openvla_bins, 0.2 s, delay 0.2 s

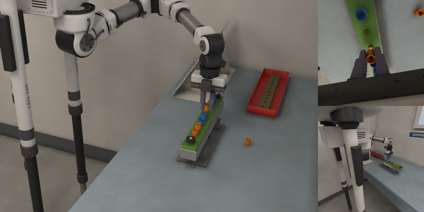R 163 3 1395, -2 88 48, 93 19 -31, 17. Base. Camera 797, 3 -88 -47

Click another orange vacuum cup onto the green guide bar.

128 133 131 128 128 128 0 128 128 128
